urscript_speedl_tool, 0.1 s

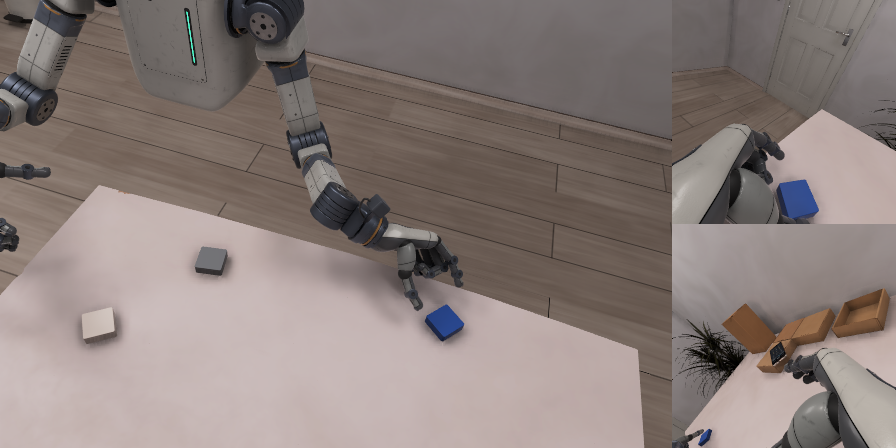R -400 577 518, 97 24 -3, -4 1 -100, 96, tips 15 -12 123, 21 106 124, 4 106 125, -13 107 122, -28 104 102. L 218 721 492, 44 59 -68, -84 0 -54, 48, tips 15 -4 124, 16 -90 126, 6 -43 74, -10 -40 66, -21 -39 59. Camera 782, 5 75 66, 100 -7 0

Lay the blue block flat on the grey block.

speedl(in_tool([0.000, 0.000, 0.000, 0.00, 0.00, 0.00]), a=5) # right
rq_move(0) # right
set_thumb([0.000, 0.000, 0.000]) # right
set_index([0.000, 0.000, 0.000]) # right
set_middle([0.000, 0.000, 0.000]) # right
set_ring([0.000, 0.000, 0.000]) # right
set_little([0.000, 0.000, 0.000]) # right
speedl(in_tool([-0.024, -0.007, 0.103, 0.01, -0.14, 0.02]), a=5) # left
rq_move(160) # left
set_thumb([-0.001, 0.101, 0.000]) # left
set_index([0.000, -0.101, 0.000]) # left
set_middle([0.010, 0.000, 0.020]) # left
set_ring([0.000, 0.000, 0.010]) # left
set_little([0.000, 0.010, 0.010]) # left
